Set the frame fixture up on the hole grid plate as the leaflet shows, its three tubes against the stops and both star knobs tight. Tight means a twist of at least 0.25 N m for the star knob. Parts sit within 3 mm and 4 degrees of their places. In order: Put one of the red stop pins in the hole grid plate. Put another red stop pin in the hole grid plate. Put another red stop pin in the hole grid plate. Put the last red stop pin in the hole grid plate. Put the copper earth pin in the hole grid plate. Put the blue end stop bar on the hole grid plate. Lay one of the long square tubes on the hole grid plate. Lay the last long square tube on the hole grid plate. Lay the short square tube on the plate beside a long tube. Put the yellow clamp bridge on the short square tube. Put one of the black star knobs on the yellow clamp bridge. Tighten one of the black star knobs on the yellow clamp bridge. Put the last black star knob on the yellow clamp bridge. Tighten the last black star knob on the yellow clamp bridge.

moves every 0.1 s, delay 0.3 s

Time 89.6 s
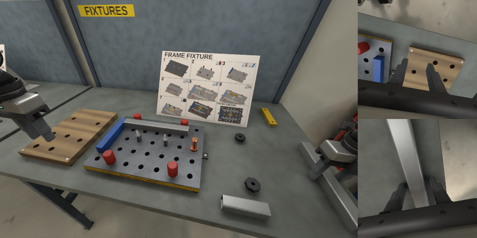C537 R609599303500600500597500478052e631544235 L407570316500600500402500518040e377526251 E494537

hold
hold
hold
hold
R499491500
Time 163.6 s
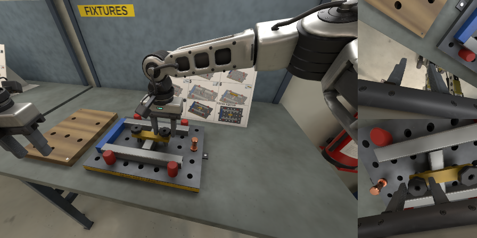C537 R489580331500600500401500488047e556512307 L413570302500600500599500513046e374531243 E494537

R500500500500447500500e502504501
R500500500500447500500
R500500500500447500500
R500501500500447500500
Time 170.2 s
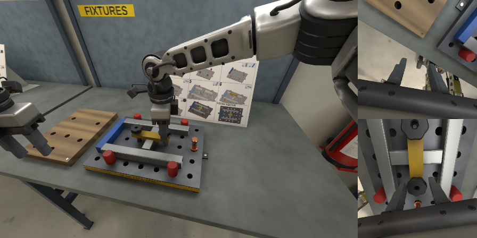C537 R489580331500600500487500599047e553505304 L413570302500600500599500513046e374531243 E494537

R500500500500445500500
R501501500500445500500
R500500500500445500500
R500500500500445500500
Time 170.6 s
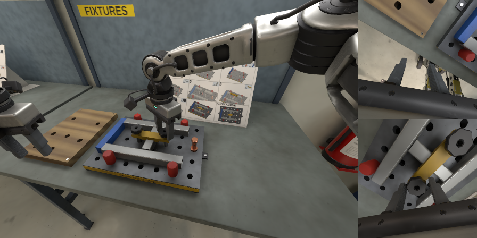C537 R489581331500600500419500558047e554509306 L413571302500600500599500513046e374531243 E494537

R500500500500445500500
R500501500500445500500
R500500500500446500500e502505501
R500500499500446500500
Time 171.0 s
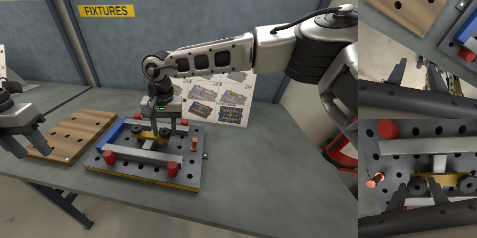C537 R489581331500600500402500479047e556513307 L413571302500600500599500513046e374531243 E494537

R500500500500445500500
R500500500499445500500
R500500500499445500500
R500500500500445500500
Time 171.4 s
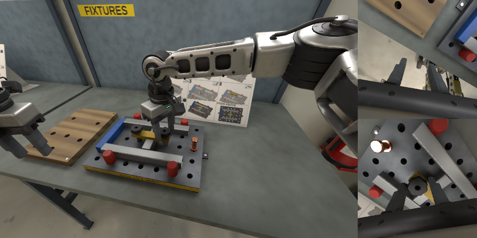C537 R489580331500600500449501414047e557516308 L413570302500600500599500513046e374531243 E494537

R500500500500445500500
R500500500500445500500e501504501
R500500500500445500500
R500500500500445500500
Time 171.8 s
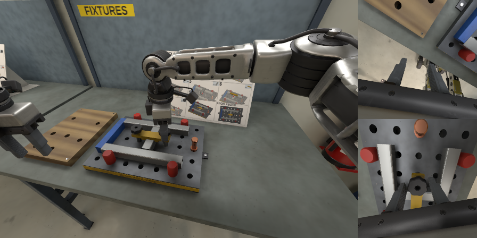C537 R489580331500600500530500404047e557520309 L413570302500600500599500513046e374531243 E494537

R500501500499446500500
R500500500499446500500
R500500500500445500500
R500500500500445500500e501502500
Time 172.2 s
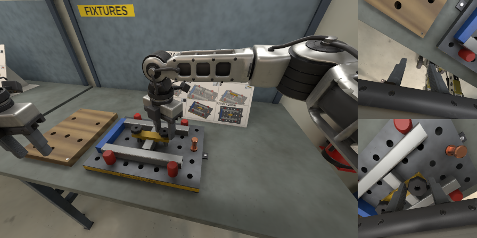C537 R489580331500600500591500457047e558522309 L413570302500600500599500513046e374531243 E494537

R500500500500445500500
R500500500500457500500
R500500500500480500500
R500500500500495500500
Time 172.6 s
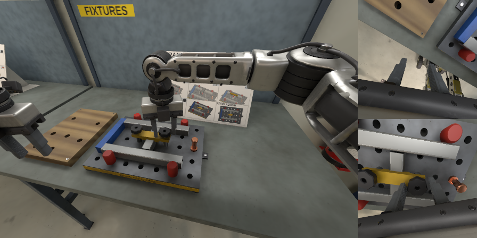C537 R489580331500600500593500538047e558524310 L413570302500600500599500513046e374531243 E494537

hold
R500500500500500500477
hold
hold
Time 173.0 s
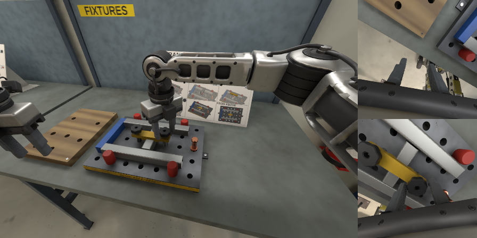C537 R489580331500600500578500563047e558524310 L413570302500600500599500513046e374531243 E494537

hold
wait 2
R501500500500523500500
R501500500500547500500
R501500500500555500500
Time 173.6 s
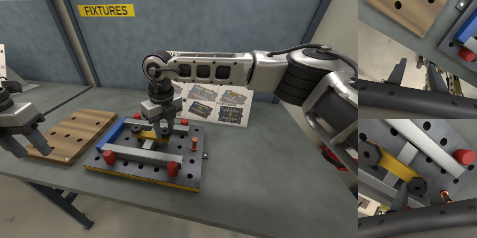C537 R489580331500600500578500563036e558524310 L413570302500600500599500513046e374531243 E494537

R501500500500555500500e500493499
R501500500500555500500
R501500499500555500500
R500500499500555500500
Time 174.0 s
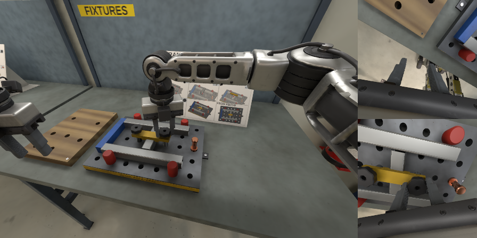C537 R489580331500600500600500503036e558522309 L413570302500600500599500513046e374530243 E494537

R500500499500555500500
R500500499500555500500
R500500499500555500500e498491498
R500500499500555500500
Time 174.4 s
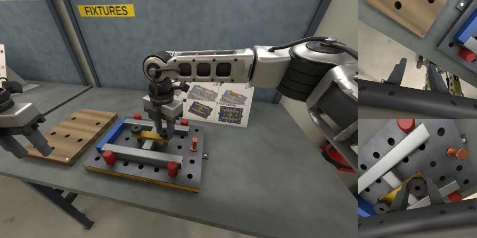C537 R489581331500600500569500428036e558521309 L413571302500600500599500513046e374531243 E494537

R500500499500555500500
R499500499500555500500
R499500499500555500500
R499500499500555500500
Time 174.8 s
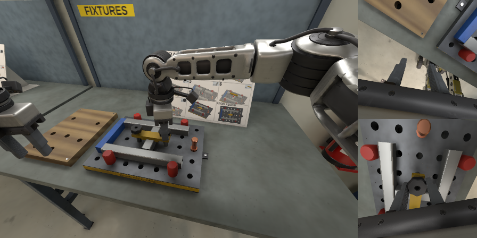C537 R489580331500600500493500400036e557517308 L413570302500600500599500513046e374531243 E494537

R499500500500555500500e496489497
R499500500500555500500
R499500500500555500500
R499500500500554500500
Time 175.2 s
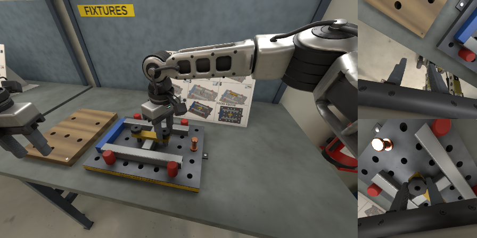C537 R489581331500600500422500438036e556514307 L413570302500600500599500513046e374530243 E494537

R499500500500554500500
R499500501500555500500
R499500501500555500500
R499500501500555500500
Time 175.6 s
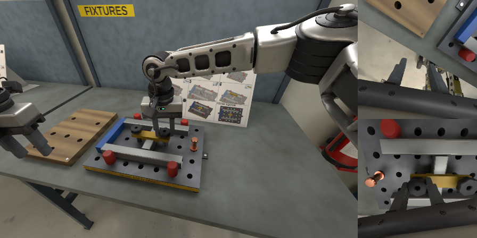C537 R489581331500600500403500525036e555510306 L413570302500600500599500513046e374531243 E494537

R500500501500555500500
R500500501500555500500e493487494
R500500501500551500500
R500500501500532500500
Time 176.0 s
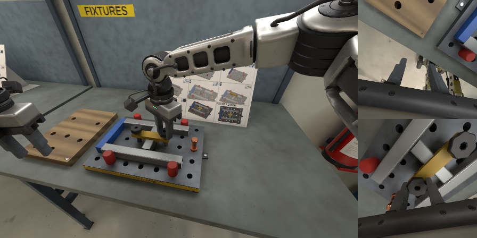C537 R489581331500600500445500583036e553507305 L413570302500600500599500513046e374531243 E494537

R500500501500512500500
hold
hold
R500500501500499500511
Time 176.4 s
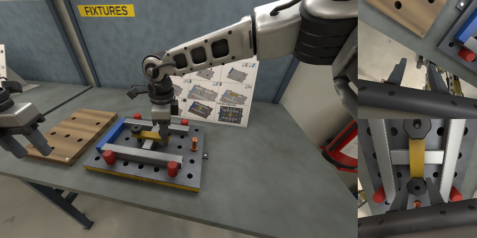C537 R489581331500600500501500600036e552503303 L413570302500600500599500513046e374531243 E494537

hold
R500500500500500500500
hold
R500500500500496500500
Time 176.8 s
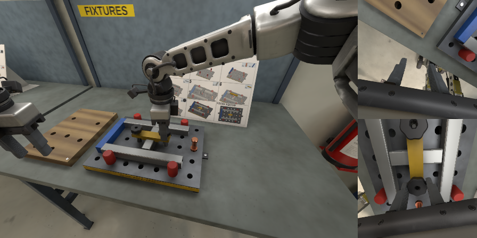C537 R489581331500600500501500600047e552503303 L413570302500600500599500513046e374531243 E494537

R500500500500477500500
R500500500500457500500
R500501500500447500500
R500500500500445500500
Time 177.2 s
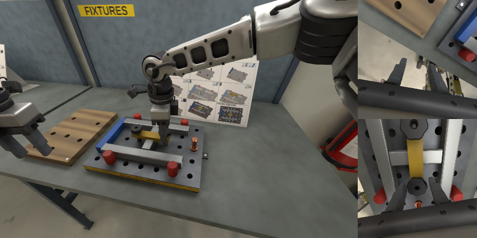C537 R489581331500600500494500600047e552504303 L413570302500600500599500513046e374531243 E494537

R501500500500445500500
R501500500500446500500
R500501500500446500500
R500500500500445500500
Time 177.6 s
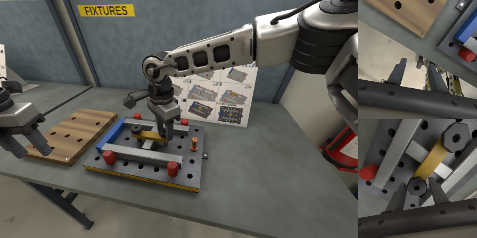C537 R489581331500600500425500566047e555509306 L413570302500600500599500513046e374531243 E494537

R500500500500445500500
R500500500500446500500
R500500500500446500500e501506502
R500500500500445500500
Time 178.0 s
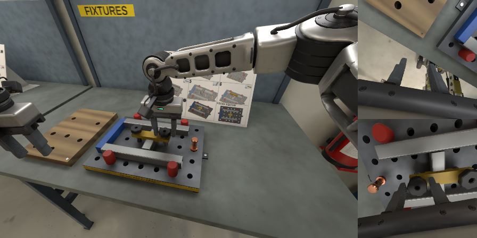C537 R489581331500600500401500490047e556513307 L413570302500600500599500513046e374531243 E494537

R500500500500445500500
R500500500500446500500
R500500500500446500500
R500500500500445500500
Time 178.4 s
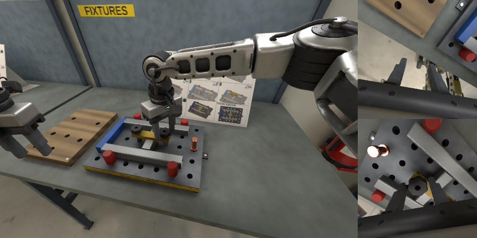C537 R489581331500600500440500420047e557516308 L413570302500600500599500513046e374531243 E494537

R500501500500445500500e501504501
R500500500500446500500
R500500500500446500500
R500500500499445500500
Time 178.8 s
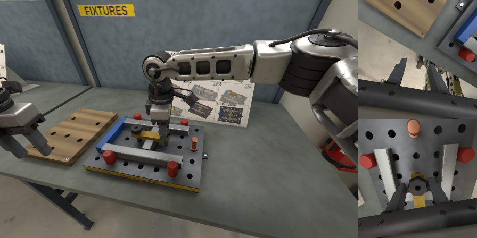C537 R489581331500600500518500402047e558519309 L413570302500600500599500513046e374531243 E494537

R500500500499445500500
R500500500500446500500
R500501500500446500500
R500500500500445500500
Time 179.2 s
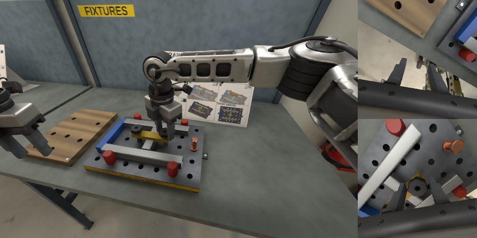C537 R489581331500600500585500447047e558522309 L413571302500600500599500513046e374531243 E494537

R500500500500445500500e500501500
R500500500500449500500
R500500500500468500500
hold
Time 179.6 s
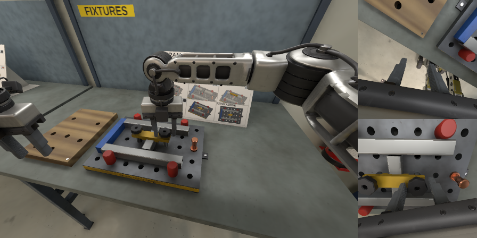C537 R489581331500600500597500526047e558524310 L413571302500600500599500513046e374531243 E494537

hold
R500500500500500500477
hold
hold
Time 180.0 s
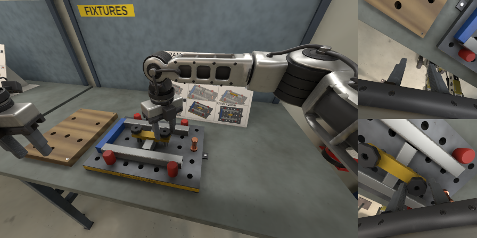C537 R489581331500600500580500560047e558524310 L413570302500600500599500513046e374531243 E494537

hold
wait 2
R501500500500524500500
R501500500500547500500
R501500500500554500500
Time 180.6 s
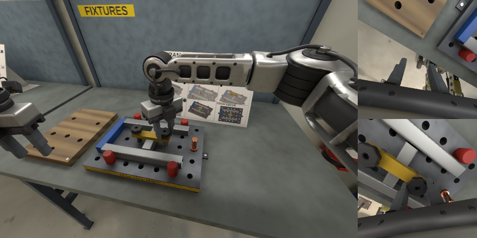C537 R489581331500600500579500561036e558524310 L413570302500600500599500513046e374531243 E494537

R501500500500555500500
R501500500500555500500
R501500499500555500500e499493499
R500500499500555499500
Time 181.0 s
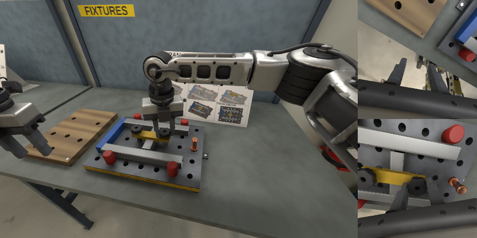C537 R489581331500600500600500501036e558523310 L413570302500600500599500513046e374531243 E494537

R500500499500555499500
R500500499500555500500
R500500499500555500500
R500500499500555500500e497490498
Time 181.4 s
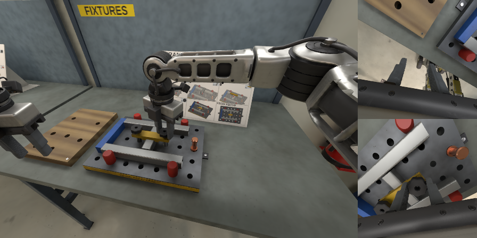C537 R489581331500600500568500427036e558521309 L413570302500600500599500513046e374531243 E494537

R500500499500554500500
R499500499500554500500
R499500499500555500500
R499500500500555500500
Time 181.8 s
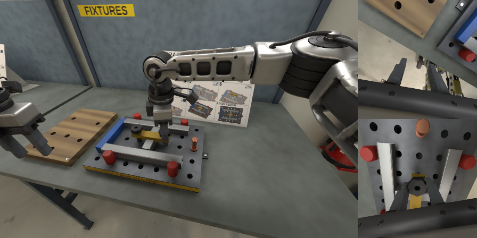C537 R489581331500600500492500400036e557517308 L413570302500600500599500513046e374531243 E494537

R499500500500555500500
R499500500500555500500
R499500500500554500500e496490497
R499500500500554500500
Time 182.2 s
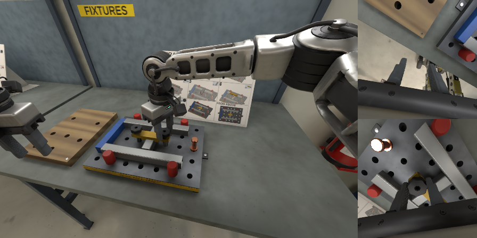C537 R489581331500600500421500439036e557515308 L413570302500600500599500513046e374531243 E494537

R499500500500555500500
R499500501500555500500
R499500501500555500500
R499500501500555500500
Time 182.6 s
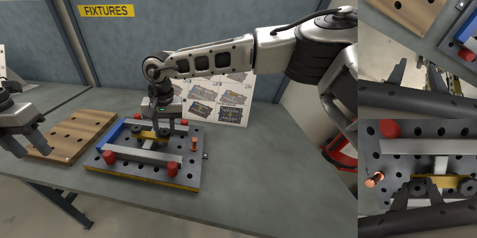C537 R489581331500600500401500516036e555511306 L413570302500600500599500513046e374531243 E494537

R500500501500554500500
R500500501500554500500e494487494
R500500501500551500500
R500500501500532500500
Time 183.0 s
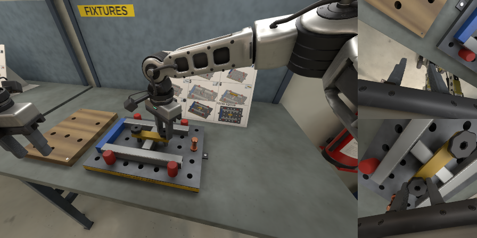C537 R489581331500600500445500584036e554507305 L413570302500600500599500513046e374531243 E494537

R500500501500511500500
R500500501500502500500
hold
hold
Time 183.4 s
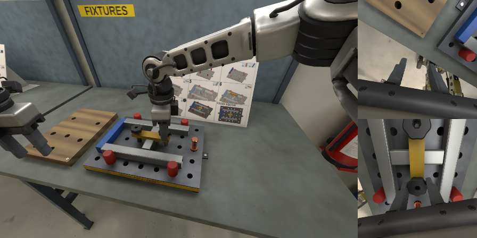C537 R489581331500600500501500600036e552504303 L413570302500600500599500513046e374531243 E494537

R500500501500499500511
hold
hold
R500500500500500500500
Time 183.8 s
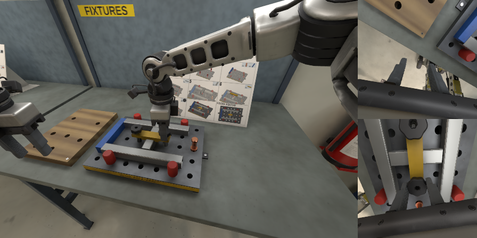C537 R489581331500600500502500600039e552504303 L413570302500600500599500513046e374531243 E494537

R500500500500496500500
R500500500500477500500
R501500500500457500500
R500500500500447500500
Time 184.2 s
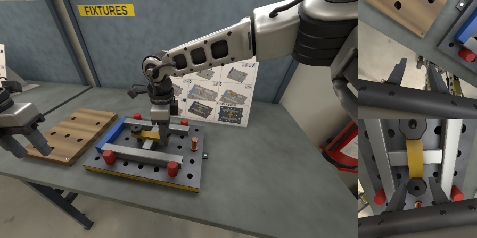C537 R489581331500600500501500600047e552504303 L413570302500600500599500513046e374531243 E494537

R500500499500445500500
R500500500500445500500
R500500500500446500500
R500500500500446500500
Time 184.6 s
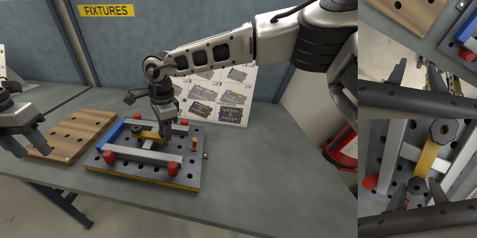C537 R489581331500600500441500581047e554508305 L413570302500600500599500513046e374531243 E494537

R500500500500445500500
R500500500500445500500
R500500500500445500500
R500500500500445500500e502506502
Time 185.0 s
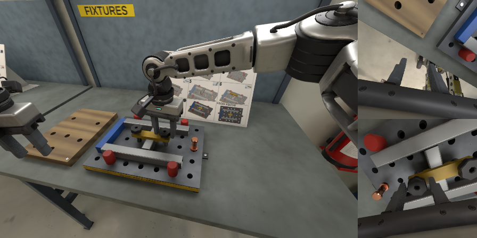C537 R489581331500600500401500511047e556513307 L413570302500600500599500513046e374531243 E494537

R500500500500446500500
R500500500500446500500
R500501500499445500500
R500500500500445500500
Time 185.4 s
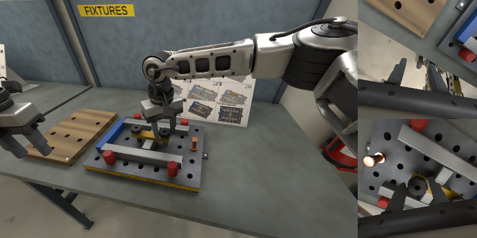C537 R489581331500600500425500434047e557516308 L413570302500600500599500513046e374531243 E494537

R501500500500446500500
R500500500500446500500e500504501
R500500500500445500500
R500500500500445500500
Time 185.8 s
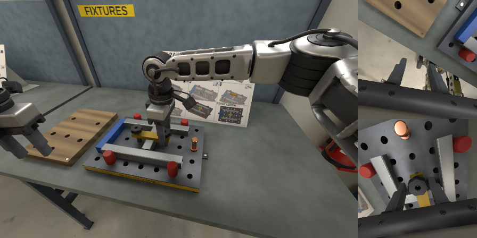C537 R489581331500600500498500400047e558519309 L413571302500600500599500513046e374531243 E494537

R500500500499445500500
R500500500499445500500
R500500500500445500500
R500501500500446500500
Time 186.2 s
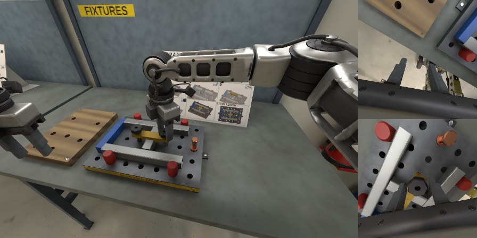C537 R489581331500600500572500431047e558522309 L413570302500600500599500513046e374531243 E494537

R500500500500446500500e500501500
R500500500500445500500
R500500500500449500500
R500500500500468500500
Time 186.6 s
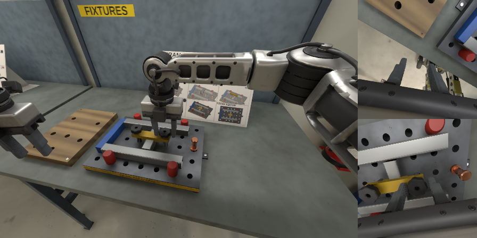C537 R489581331500600500600500506047e558524310 L413570302500600500599500513046e374531243 E494537

hold
hold
R500500500500500500477
hold
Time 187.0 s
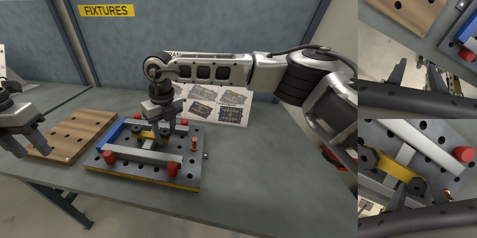C537 R489581331500600500579500561047e558524310 L413570302500600500599500513046e374531243 E494537

hold
hold
hold
hold
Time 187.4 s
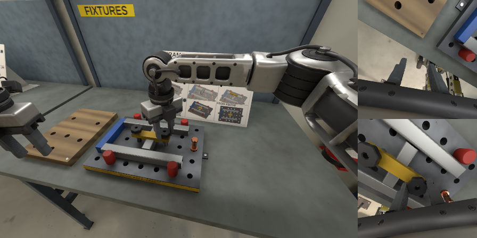C537 R489581331500600500579500561036e558525310 L413570302500600500599500513046e374531243 E494537

R501500500500523500500
R501500500500546500500
R501500500500555500500
R501500500500555500500
R501500500500555500500e499492499
R501500500500555500500
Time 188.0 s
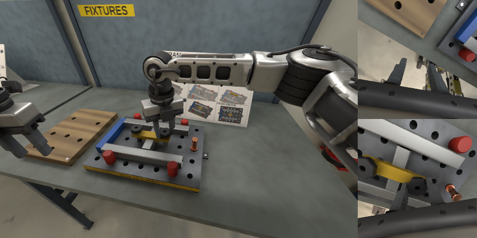C537 R489581331500600500598500522036e558524310 L413570302500600500599500513046e374531243 E494537

R500500499500555500500
R500500499500556500500
R500500499500555500500
R500500499500554500500
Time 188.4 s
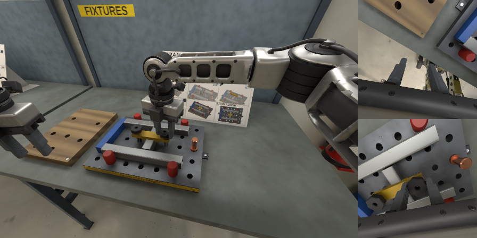C537 R489581331500600500582500443036e558521309 L413570302500600500599500513046e374531243 E494537

R500500499500555500500
R500500499500555500500e497491498
R500500499500555500500
R499500499500555500500
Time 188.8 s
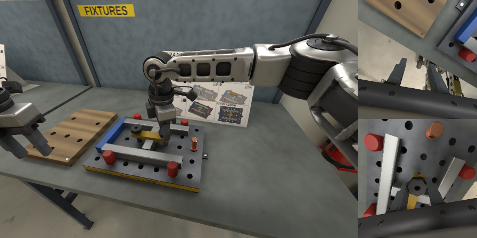C537 R489581331500600500513500401036e558519309 L413570302500600500599500513046e374531243 E494537

R499500500500554500500
R499500500500554500500
R499500500500555500500
R499500500500555500500
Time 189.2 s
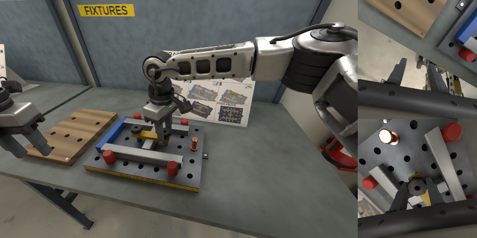C537 R489581331500600500436500423036e557516308 L413570302500600500599500513046e374531243 E494537

R499500500500555500500e496489497
R499500500500555500500
R499500501500555500500
R499500501500555500500
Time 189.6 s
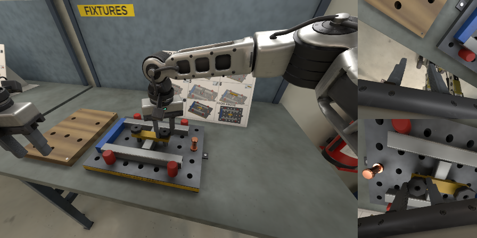C537 R489581331500600500400500495036e556512307 L413570302500600500599500513046e374530243 E494537

R499500501500555500500
R500500501500554500500
R500500501500554500500
R500500501500551500500e494488494
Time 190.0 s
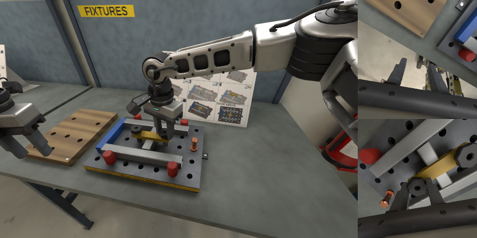C537 R489581331500600500429500571036e554509306 L413571302500600500599500513046e374531243 E494537

R500500501500532500500
R500500501500512500500
hold
hold
